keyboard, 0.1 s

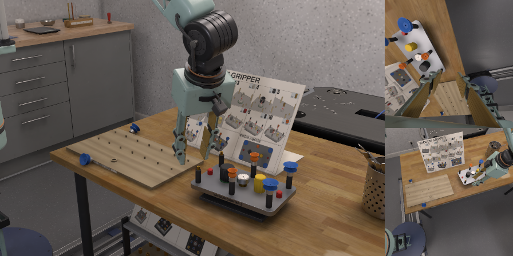R 3 468 1006, -10 93 36, -92 5 -38, 52. Base. Camera 650, 0 37 93, 100 0 0

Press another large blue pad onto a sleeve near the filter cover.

> a20 f1 w9 i3 e1
